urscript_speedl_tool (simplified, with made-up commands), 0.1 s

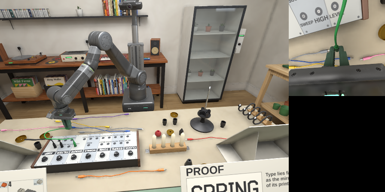R -464 590 687, 0 100 0, -99 0 10, 10. Base. Camera 668, -1 49 87, 100 2 0

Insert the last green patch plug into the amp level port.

speedl(in_tool([0.143, 0.013, -0.074, 0.08, 1.11, -0.27]), a=5)
rq_move(255)
set_base([0.000, 0.000, 0.00])
